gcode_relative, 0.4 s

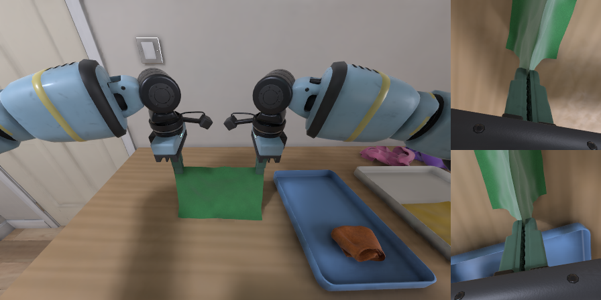R 574 -94 911, 11 0 -99, 99 1 11, 2. L 574 127 913, 11 0 -99, -99 -1 -11, 2. Base. Head 0 32. Camera 249 0 1176, 85 0 -53, 0 -100 0

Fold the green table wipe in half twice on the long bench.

T1 G91 G1 X32.1 Y-0.6 Z33.2 A0.1 B-6.6 C0.0 S0.0
T2 G91 G1 X31.9 Y0.1 Z33.8 A-0.1 B-6.7 C0.0 S1.4
